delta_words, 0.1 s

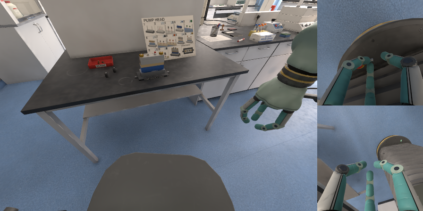R 306 295 226, 0 100 0, -68 0 -73, 21, tips 0 -18 147, 16 10 146, -16 9 147. L -215 926 -120, 3 100 0, 2 0 100, 22, tips 0 38 146, 8 -4 146, -9 -5 146. Base. Head 3 45. Camera 1225, 0 71 71, 100 0 0

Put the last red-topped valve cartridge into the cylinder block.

R right 0 open 1i500500500m500500500 L left 1 up 7 near 1 tipaway 0 close 15t500500500i496501498m503501499 B500500500
